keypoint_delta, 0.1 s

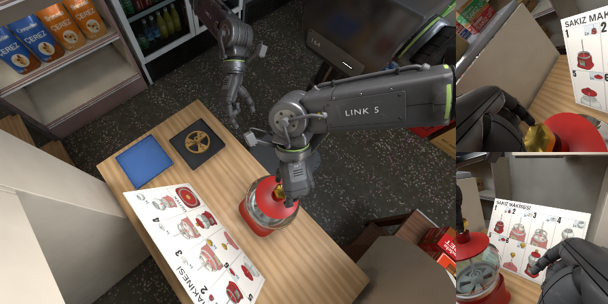R 42 504 325, 47 77 -43, -67 0 -74, 37, tips 12 5 104, 12 74 106, 6 36 62, -9 34 55, -18 32 50. L 125 497 116, 0 100 0, -25 0 97, 28, tips 12 -11 104, 13 -68 106, 5 -36 62, -8 -34 55, -18 -33 49. Base. Camera 1667, -1 92 40, 100 1 0

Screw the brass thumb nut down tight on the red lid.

R500500500497500496503500503t500500500i500500500m500500500r500500500l500500499 L500500500501500496499500505t500498500i500503500m500500500r500500500l500500501 B500500500
